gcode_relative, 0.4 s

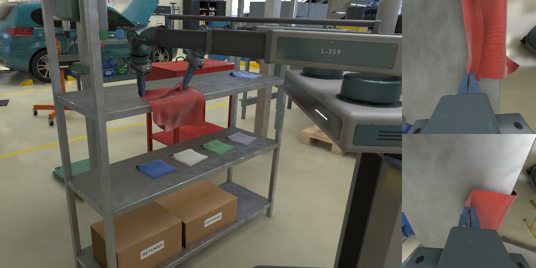R 543 -484 987, 37 -4 -93, -67 68 -30, 3. L 701 -313 987, 6 -37 -93, -72 63 -30, 2. Camera 447 947 1280, 1 -94 -34, -100 -2 3

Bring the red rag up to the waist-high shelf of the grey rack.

T1 G91 G1 X76.7 Y-75.9 Z5.9 A-9.2 B-1.3 C-1.3 S0.0
T2 G91 G1 X73.2 Y-74.6 Z6.7 A-0.7 B-9.6 C2.5 S0.0
